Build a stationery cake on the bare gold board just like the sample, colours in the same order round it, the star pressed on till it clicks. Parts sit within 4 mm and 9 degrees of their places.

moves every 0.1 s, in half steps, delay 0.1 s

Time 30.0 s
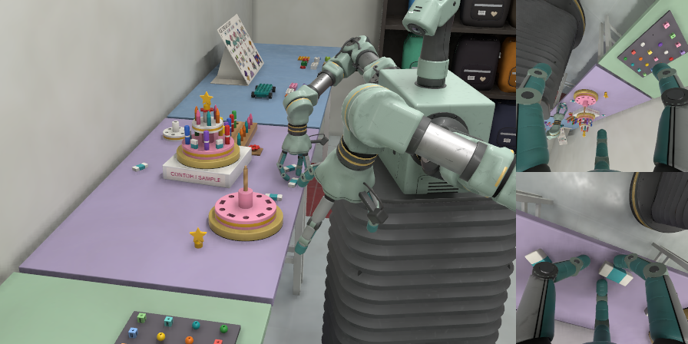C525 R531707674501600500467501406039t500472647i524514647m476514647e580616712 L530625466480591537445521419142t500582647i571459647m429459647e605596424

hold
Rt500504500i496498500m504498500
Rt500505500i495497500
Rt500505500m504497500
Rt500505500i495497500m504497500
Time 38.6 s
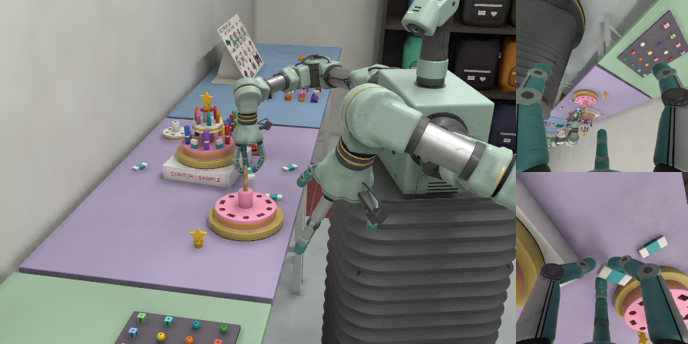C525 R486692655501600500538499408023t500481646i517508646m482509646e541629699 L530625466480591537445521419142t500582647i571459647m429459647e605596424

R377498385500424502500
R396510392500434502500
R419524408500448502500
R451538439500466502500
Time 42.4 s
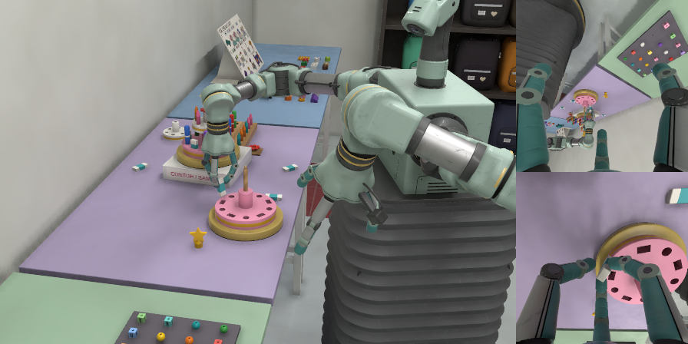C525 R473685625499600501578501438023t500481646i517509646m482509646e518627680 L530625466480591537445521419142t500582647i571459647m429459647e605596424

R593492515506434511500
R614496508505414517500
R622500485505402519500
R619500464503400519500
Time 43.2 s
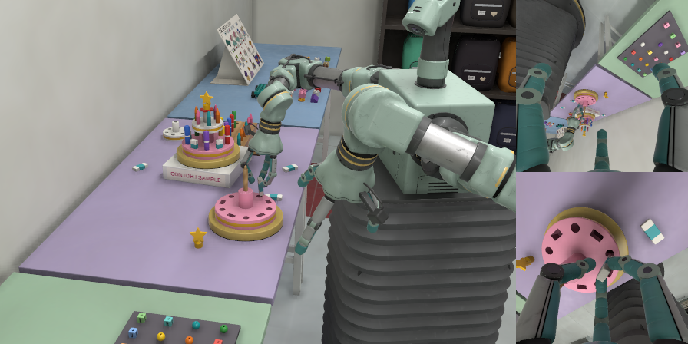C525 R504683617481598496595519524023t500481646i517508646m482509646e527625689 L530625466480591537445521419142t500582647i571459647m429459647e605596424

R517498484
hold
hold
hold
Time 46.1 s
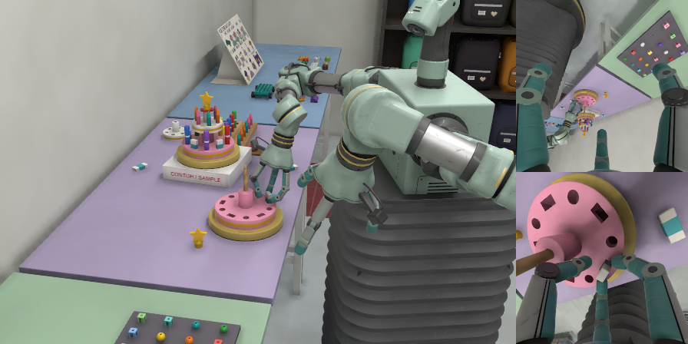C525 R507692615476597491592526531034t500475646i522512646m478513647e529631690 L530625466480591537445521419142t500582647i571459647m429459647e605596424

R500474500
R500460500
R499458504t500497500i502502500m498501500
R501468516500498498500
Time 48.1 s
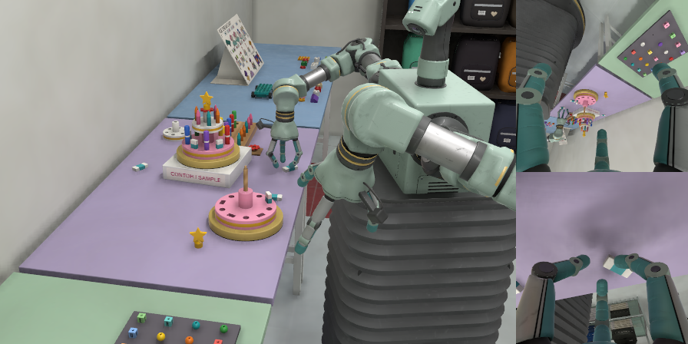C525 R522702692500600500583500555040t500472646i524514646m476514647e584617712 L530625466480591537445521419142t500582647i571459647m429459647e605596424

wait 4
R502498498
hold
hold
R502510498500498500500
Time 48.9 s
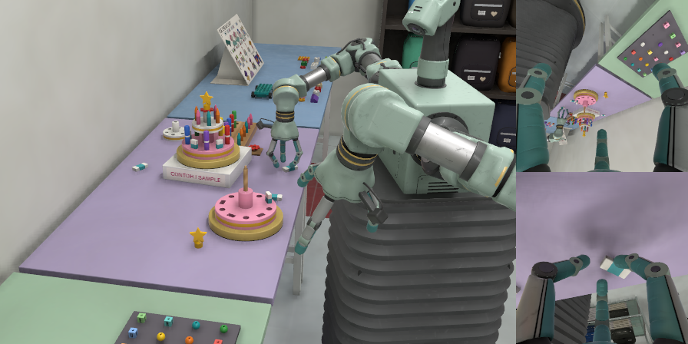C525 R521702692500600500583500556040t500472646i524514646m476514647e584617712 L530625466480591537445521419142t500582647i571459647m429459647e605596424

R502522498
R502530500
R502526500
R502516500
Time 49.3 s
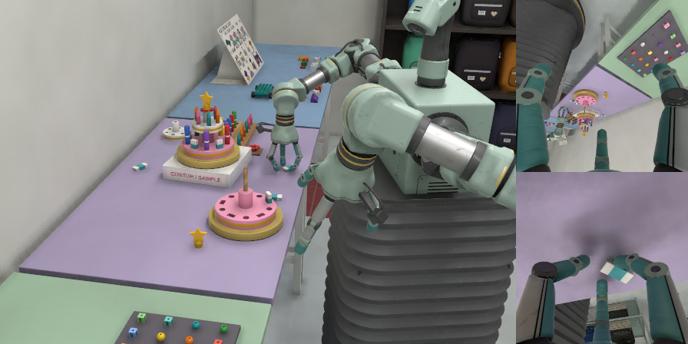C525 R522706692500600500583500556040t500472646i524514646m476514647e582617712 L530625466480591537445521419142t500582647i571459647m429459647e605596424

R502506500
hold
Rt500504500i497498500m504498500
Rt500510500i492495500
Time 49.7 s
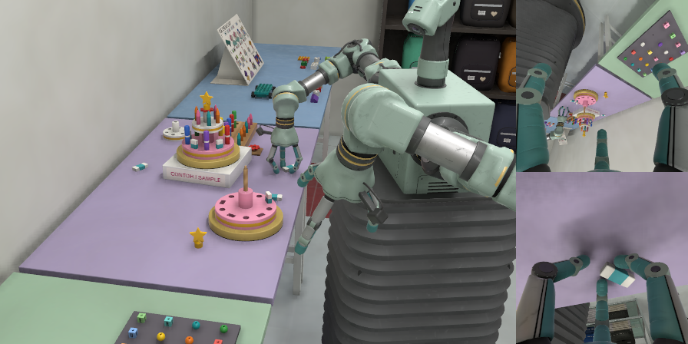C525 R522707692500600500583500556036t500474646i522513646m478513647e582618712 L530625466480591537445521419142t500582647i571459647m429459647e605596424

Rt500504500m504497500
Rt500505500i496498500m504497500
Rt500503500i497498500m504497500
Rt500501499i499499499m502499499
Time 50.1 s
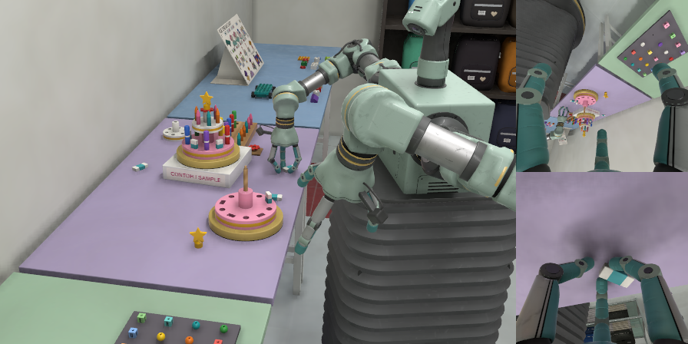C525 R522707692500600500583500556024t500481646i517510647m481510647e582618712 L530625466480591537445521419142t500582647i571459647m429459647e605596424

Ri498499499m502499499
Rt500499500
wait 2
Rm502500499
hold
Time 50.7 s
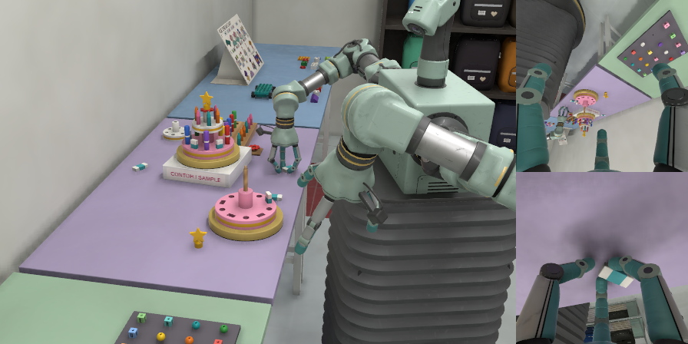C525 R522707692500600500583500556025t500480646i517509646m481510646e582618712 L530625466480591537445521419142t500582647i571459647m429459647e605596424

hold
hold
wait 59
R499482494500496502500
R495460481500492502500
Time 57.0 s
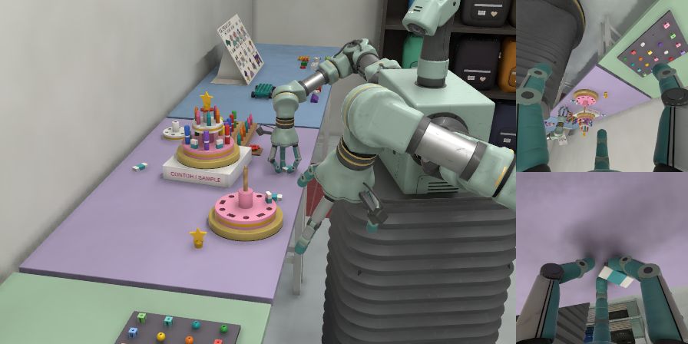C525 R521707692500600500582500557024t500480646i517509646m481510646e582618712 L530625466480591537445521419142t500582647i571459647m429459647e605596424

R484424447500478502500
R474392411500462500500
R466372369500444500500
R464366342502432500500
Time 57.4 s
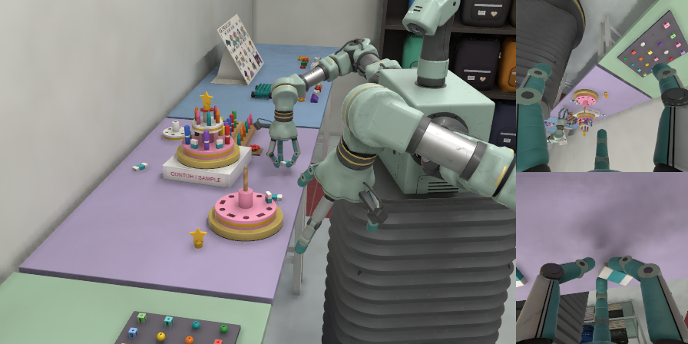C525 R518694682499600500574501567024t500480646i517509646m481510646e578617712 L530625466480591537445521419142t500582647i571459647m429459647e605596424

R467388327502426500500
R472414323500424500500e343510459
R478450322500424498500e329508440
R484476323500424498500e324504421
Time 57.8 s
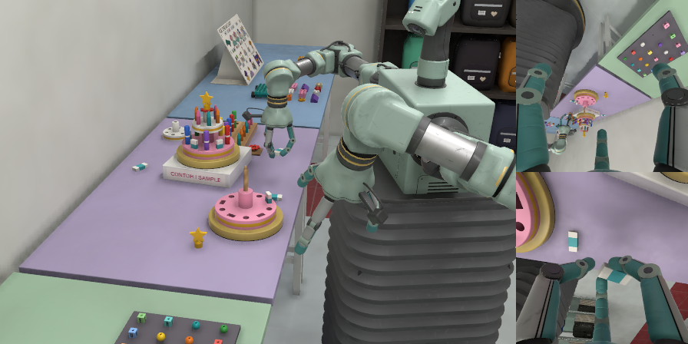C525 R512677654499600500539500592024t500480646i517509646m482510646e555619706 L530625466480591537445521419142t500582647i571459647m429459647e605596424

R490492322500424500500
R496498321498424500500
R502498320498424500500
R511498319498426500500
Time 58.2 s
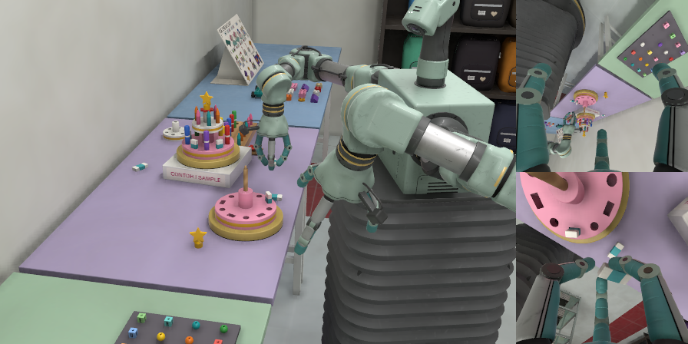C525 R510675620500600500490500600024t500480646i517509646m482510646e526620688 L530625466480591537445521419142t500582647i571459647m429459647e605596424

R517502320498426500500
R522510325498428500500
R524536348498436500500
R522566376498448500500
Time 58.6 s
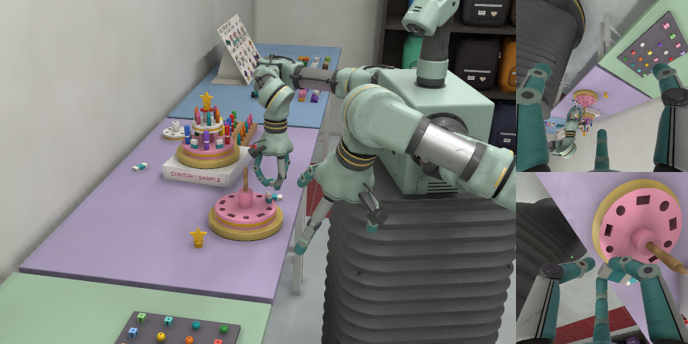C525 R513677590500600500450500587024t500480646i517509646m482510646e505621660 L530625466480591537445521419142t500582647i571459647m429459647e605596424

R517598422498466500500
R510612461498482500500
R506600489
R504574501498498502500
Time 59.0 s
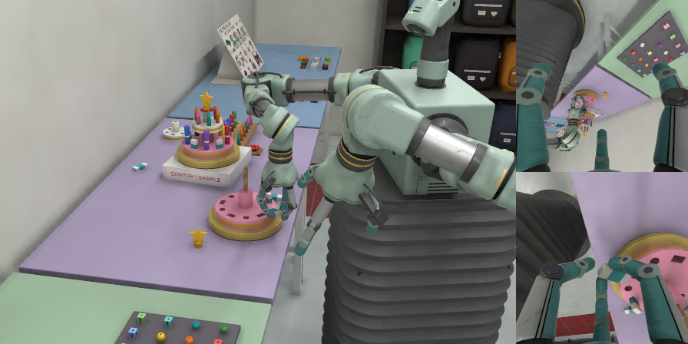C525 R515694580501600500438500578024t500480646i517509646m482510646e502632649 L530625466480590537445521419142t500582647i571459647m429459647e605596424

R502540502
hold
hold
hold
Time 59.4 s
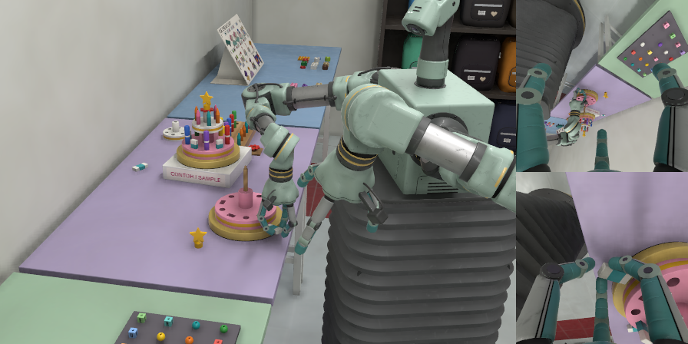C525 R515700580500600499437500578024t500480646i517509646m482510646e502635649 L530625466480590538445521419142t500582647i571459647m429459647e605596424

hold
hold
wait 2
R501498504
hold
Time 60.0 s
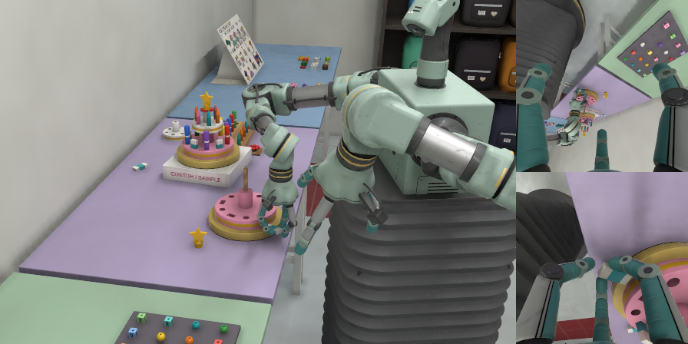C525 R515700580500600499438501578024t500480646i517509646m482510646e502635649 L530625466480590538445521419142t500582647i571459647m429459647e605596424

hold
hold
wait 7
R496490510502500500500
R494486515
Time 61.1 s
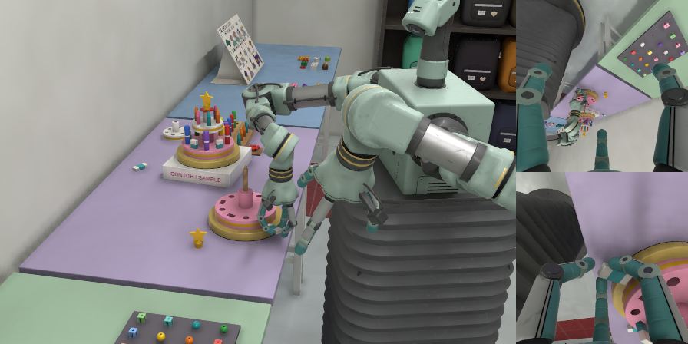C525 R515699580500600499437500578024t500480646i517509646m482510646e502635649 L530625466480590538445521419142t500582647i571459647m429459647e605596424

R492486515
R494490511
R497484508
R497476508
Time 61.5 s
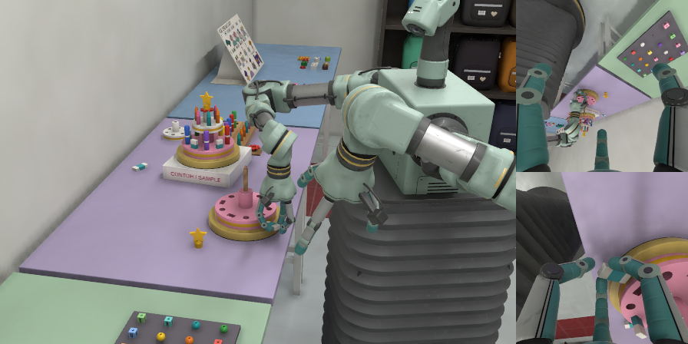C525 R513698582500600500438500578024t500480646i517509646m482510646e503633651 L530625466480590537445521419142t500582647i571459647m429459647e605596424

R496470512
R494470513
R491472517
R489474518t500501499i497499499
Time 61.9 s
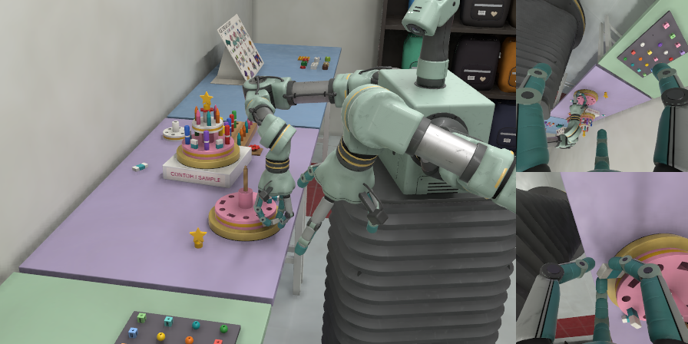C525 R512694584500600500438500578024t500480646i517509646m482510646e503629653 L530625466480590538445521419142t500582647i571459647m429459647e605596424

R487476520
R484478522t500501500
R484482524e509490522
R484486526e510496524
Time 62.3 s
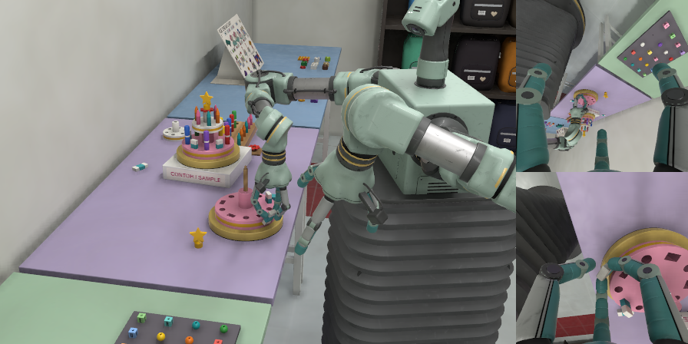C525 R510690587500600500438500578023t500481646i516509646m482510646e504626657 L530625466480590538445521419142t500582647i571459647m429459647e605596424

R484490522m502499500
R489492518
R494482511
R497470508t500501500m502499499
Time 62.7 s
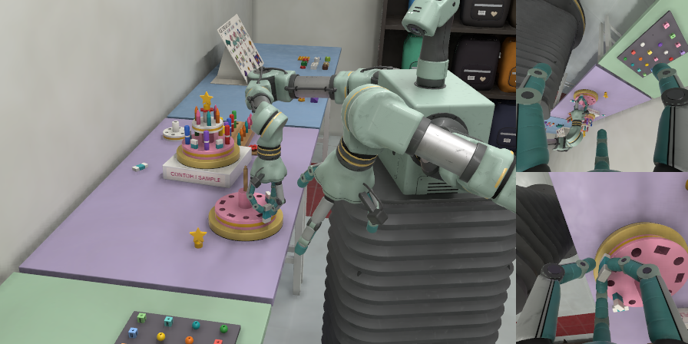C525 R507688590500600500438500578022t500481646i515508646m483510646e505626660 L530625466480590538445521419142t500582647i571459647m429459647e605596424

R497466506
R496474510
R487484518
R480492525
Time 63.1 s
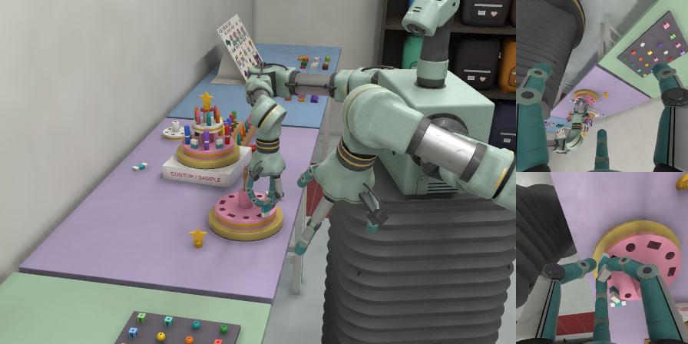C525 R506684591500600500438500578022t500482646i516508646m482509646e506623662 L530625466480590538445521419142t500582647i571459647m429459647e605596424

R482496523
hold
hold
hold
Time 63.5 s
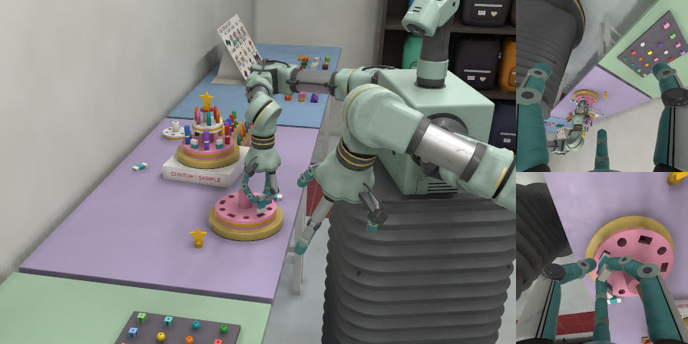C525 R503684594500600500437500578022t500482646i517508646m482509646e507622664 L530625466480591537445521419142t500582647i571459647m429459647e605596424

hold
R502502500502502498500
R500504502505504497500
R500510502
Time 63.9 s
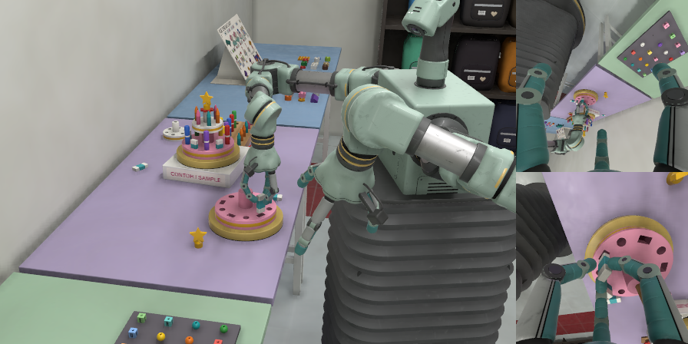C525 R503684594500600501438500578022t500482646i517508646m482509646e507622663 L530625466480590538445521419142t500582647i571459647m429459647e605596424

R502516502
R502524502
R502530502
R502532502
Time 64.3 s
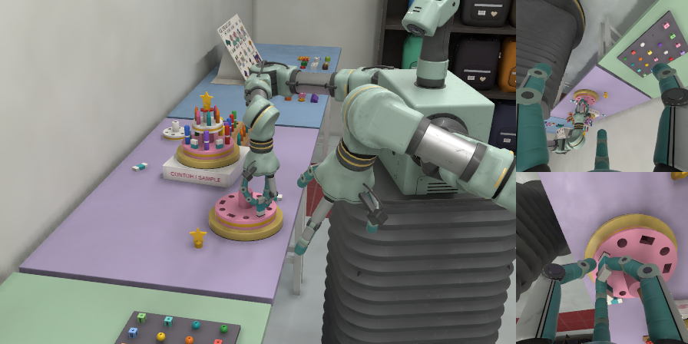C525 R503688594501600502439499579022t500482646i517508646m482509646e507624663 L530625466480590538445521419142t500582647i571459647m429459647e605596424

R502530500
R502520500
hold
hold
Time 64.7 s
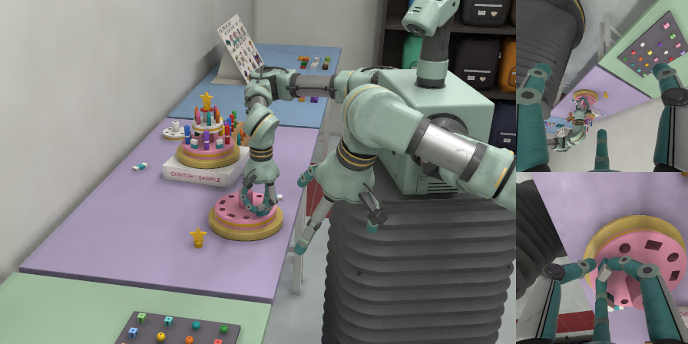C525 R503692594501600502439499579022t500482646i517508646m482509646e507627663 L530625466480590537445521419142t500582647i571459647m429459647e605596424

hold
hold
Rt500498500i499501500m501501500
Rt500495500i503503500m498502500
Rt500493501i505504501m497503501
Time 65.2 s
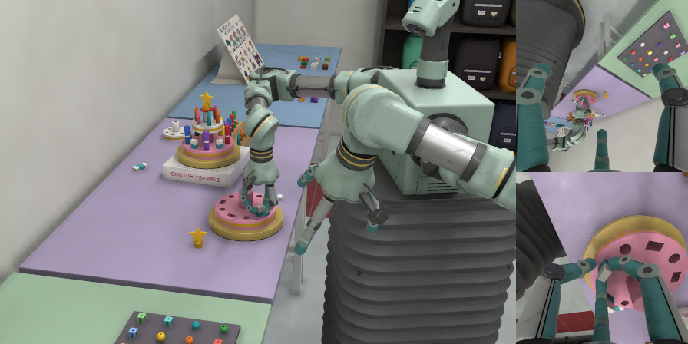C525 R503692594501600502439499579027t500479646i518510646m480511646e507627663 L530625466480590537445521419142t500582647i571459647m429459647e605596424

Rm497503500
Rm498502500
R502496502
R502480502
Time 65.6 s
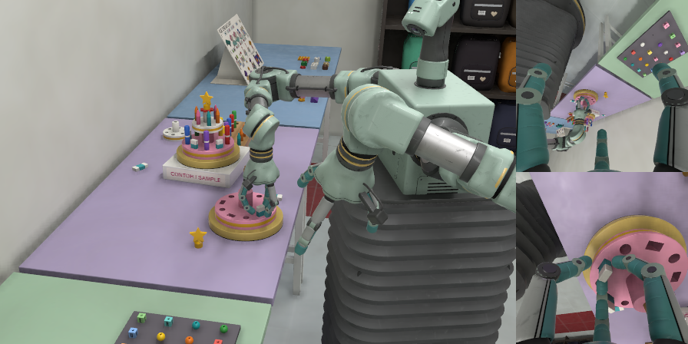C525 R503692594501600502439499579034t500475647i521512647m478513647e507627663 L530625466480590538445521419142t500582647i571459647m429459647e605596424

R502458502
R502420502
R502388502
R502366502
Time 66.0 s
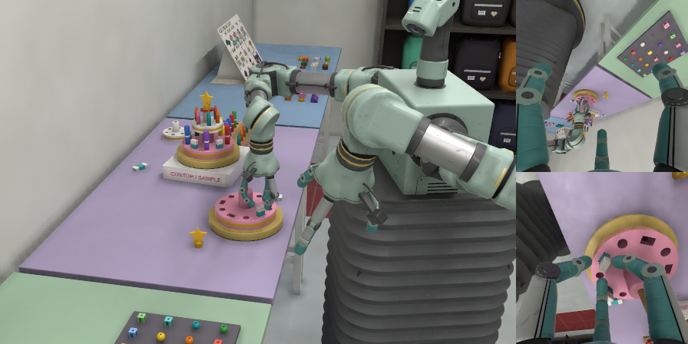C525 R503681594501600502439499579034t500475647i522512647m478513647e506620663 L530625466480590537445521419142t500582647i571459647m429459647e605596424

R504366503500504500500t500497500i503502500m498501500
R504392513500516500500
R504426527500534500500
R504460551500564500500
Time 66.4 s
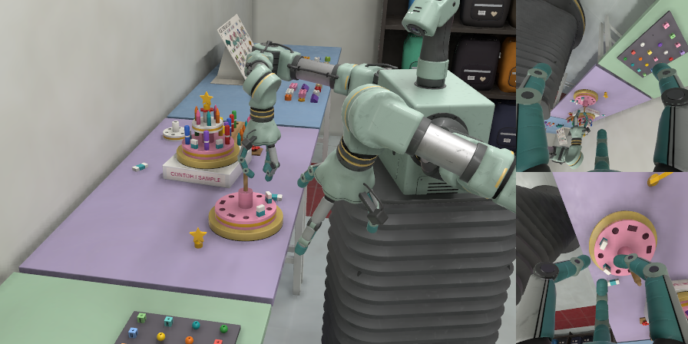C525 R503662595501600502445499584039t500472647i524514647m476514647e508607665 L530625466480590538445521419142t500582647i571459647m429459647e605596424

R505482570500590500500e535520562
R507494584498610500500e547528574
R508502590500618500500e552532577
R506512592500622502500e560536580
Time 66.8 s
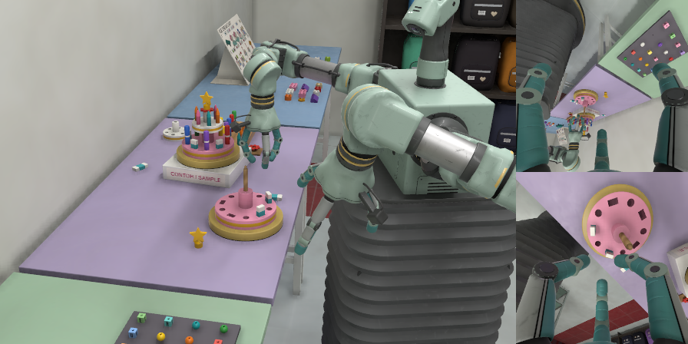C525 R504661610502600500508499600040t500472647i524514647m476514647e515611676 L530625466480590538445521419142t500582647i571459647m429459647e605596424

R506530592500622502500
R506564590500622502500
R508596592502622500500
R508620592502622500500
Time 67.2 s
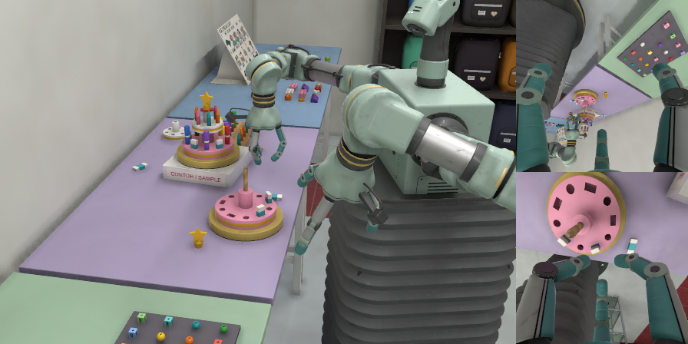C525 R505672625501600499571500570040t500472647i525514647m476514647e527620689 L530625466480590538445521419142t500582647i571459647m429459647e605596424

R508632592502622500500
R508634590502620502500
R507628584502614502500
R507602568502592502500
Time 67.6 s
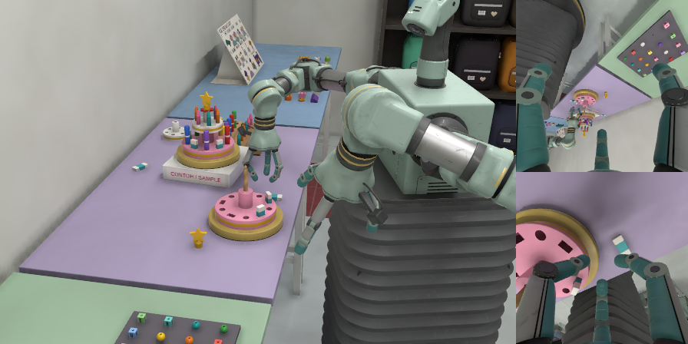C525 R506694640501600500600499509040t500472647i525514647m476514647e541632698 L530625466480590538445521419142t500582647i571459647m429459647e605596424

R504572549502568502500
R504538527502538500500
hold
R501502504500504500500
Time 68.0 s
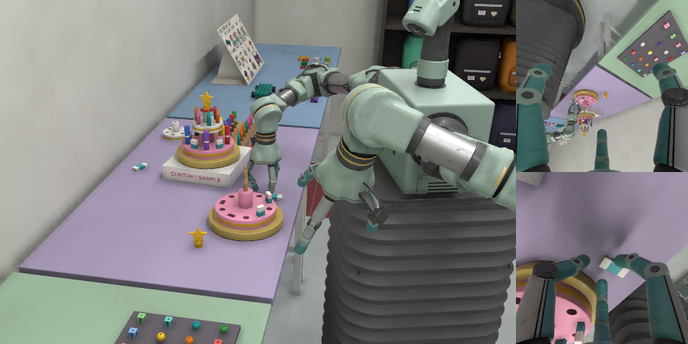C525 R506702644501600500599499486040t500472647i525514647m476514647e547635701 L530625466480591537445521419142t500582647i571459647m429459647e605596424

hold
hold
hold
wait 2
R502498498
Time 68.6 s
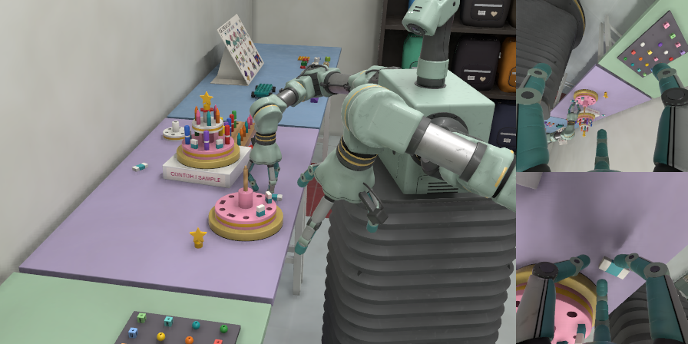C525 R506702645500600500599500486040t500472647i525514647m476514647e547635701 L530625466480591537445521419142t500582647i571459647m429459647e605596424

hold
hold
R502498498
hold
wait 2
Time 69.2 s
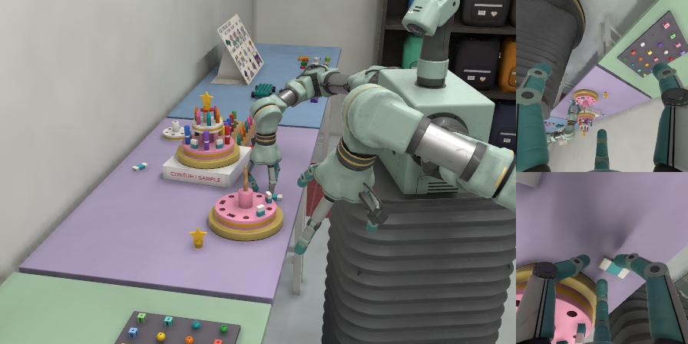C525 R506702644500600500599500486040t500472647i525514647m476514647e547635701 L530625466480591537445521419142t500582647i571459647m429459647e605596424

R500510502
R498524502500498502500
R498530502
R500528500
